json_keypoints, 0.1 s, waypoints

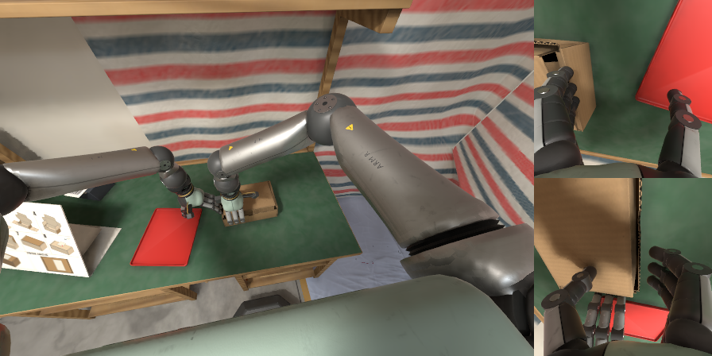R 515 51 838, 13 1 -99, -99 -4 -13, 71, tips 0 -47 145, 23 43 147, 0 42 146, -23 42 146. L 543 190 824, 1 -11 -99, -3 99 -11, 126, tips 0 73 145, 23 -72 147, 0 -72 147, -23 -72 147. Base. Head -10 50. Camera 130 -11 1486, 63 -11 -77, -17 -99 0
{"right": {"points": [499.7, 50.0, 957.3, 560.4, 53.2, 844.3, 470.2, 49.4, 832.4], "thumb": [0.0, -46.5, 145.1], "index": [23.0, 42.6, 146.6], "middle": [0.0, 42.3, 146.3], "ring": [-23.0, 42.3, 146.5]}, "left": {"points": [542.2, 203.3, 942.9, 540.9, 262.1, 815.3, 544.8, 117.0, 832.0], "thumb": [0.0, 73.3, 145.4], "index": [23.0, -72.3, 146.6], "middle": [0.0, -71.9, 146.6], "ring": [-23.0, -71.9, 146.6]}, "base": [0.0, 0.0, 0.000], "head": [-0.173, 0.873]}

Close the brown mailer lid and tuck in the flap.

{"right": {"points": [495.7, 50.2, 953.7, 555.1, 53.1, 840.5, 467.3, 49.2, 829.0], "thumb": [0.0, -43.0, 145.1], "index": [23.0, 43.1, 146.6], "middle": [0.0, 42.8, 146.3], "ring": [-23.0, 42.8, 146.5]}, "left": {"points": [541.9, 201.0, 938.8, 540.0, 261.8, 812.9, 543.5, 118.9, 825.7], "thumb": [0.0, 72.4, 145.4], "index": [23.0, -69.2, 147.5], "middle": [0.0, -68.1, 147.6], "ring": [-23.0, -71.0, 147.4]}, "base": [-0.4, 0.0, 0.000], "head": [-0.183, 0.875]}
